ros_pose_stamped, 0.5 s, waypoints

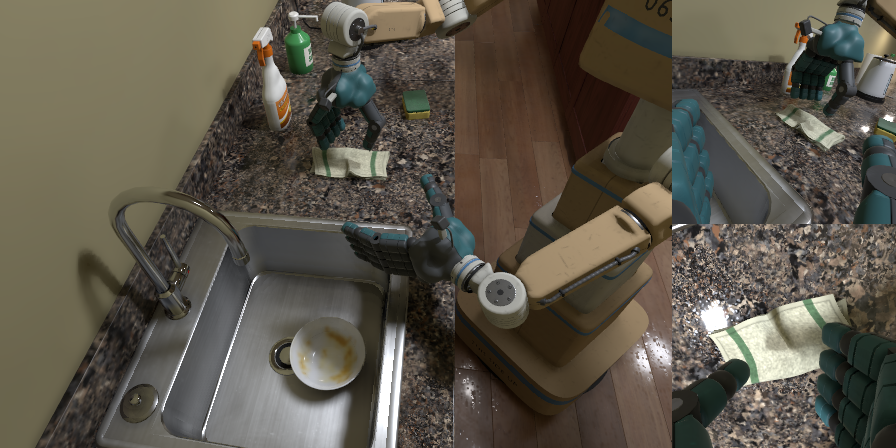R 501 -446 961, 6 5 -100, 46 -89 -2, 71, tips 0 -49 181, 43 47 184, 14 47 184, -14 47 184, -43 47 184. L 595 -168 989, 0 -99 -11, -97 -2 23, 156, tips 0 97 180, 43 -93 183, 14 -93 183, -14 -93 183, -43 -93 183. Camera 974 258 1650, -32 -56 -77, -81 58 -8
right_pose: {position: {x: 0.5009, y: -0.4455, z: 0.9613}, orientation: {x: -0.971, y: -0.237, z: -0.032, w: 0.016}}
right_gripper: {position: 0.0710}
right_thumb: {thumb_x: 0.0000, thumb_y: -0.0494, thumb_z: 0.1807}
right_index: {index_x: 0.0427, index_y: 0.0474, index_z: 0.1838}
right_middle: {middle_x: 0.0142, middle_y: 0.0474, middle_z: 0.1838}
right_ring: {ring_x: -0.0142, ring_y: 0.0474, ring_z: 0.1838}
right_little: {little_x: -0.0427, little_y: 0.0474, little_z: 0.1838}
left_pose: {position: {x: 0.5947, y: -0.1679, z: 0.9890}, orientation: {x: 0.582, y: -0.464, z: 0.414, w: 0.524}}
left_gripper: {position: 0.1564}
left_thumb: {thumb_x: 0.0000, thumb_y: 0.0966, thumb_z: 0.1802}
left_index: {index_x: 0.0427, index_y: -0.0934, index_z: 0.1834}
left_middle: {middle_x: 0.0142, middle_y: -0.0934, middle_z: 0.1834}
left_ring: {ring_x: -0.0142, ring_y: -0.0934, ring_z: 0.1834}
left_little: {little_x: -0.0427, little_y: -0.0934, little_z: 0.1834}

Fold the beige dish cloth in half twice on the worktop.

right_pose: {position: {x: 0.5110, y: -0.4443, z: 0.9623}, orientation: {x: -0.943, y: -0.333, z: -0.024, w: -0.003}}
right_gripper: {position: 0.0895}
right_thumb: {thumb_x: 0.0000, thumb_y: -0.0591, thumb_z: 0.1807}
right_index: {index_x: 0.0427, index_y: 0.0554, index_z: 0.1838}
right_middle: {middle_x: 0.0142, middle_y: 0.0554, middle_z: 0.1838}
right_ring: {ring_x: -0.0142, ring_y: 0.0554, ring_z: 0.1838}
right_little: {little_x: -0.0427, little_y: 0.0554, little_z: 0.1838}
left_pose: {position: {x: 0.5949, y: -0.1681, z: 0.9888}, orientation: {x: 0.582, y: -0.464, z: 0.414, w: 0.524}}
